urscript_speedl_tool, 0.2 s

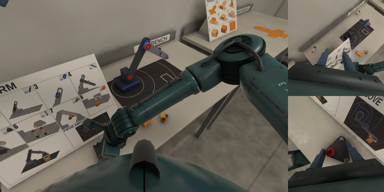R -149 494 178, -48 88 -3, -5 1 100, 69. L -289 56 303, 5 82 57, 95 13 -28, 43. Base. Head 0 48. Camera 518, 0 74 67, 100 0 0

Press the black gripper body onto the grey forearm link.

speedl(in_tool([0.043, -0.001, -0.081, 0.00, 0.00, 0.00]), a=5) # right
rq_move(118) # right
speedl(in_tool([0.000, 0.000, 0.000, 0.00, 0.00, 0.00]), a=5) # left
rq_move(156) # left
set_base([0.000, 0.000, 0.00])
set_head([0.00, 0.00])
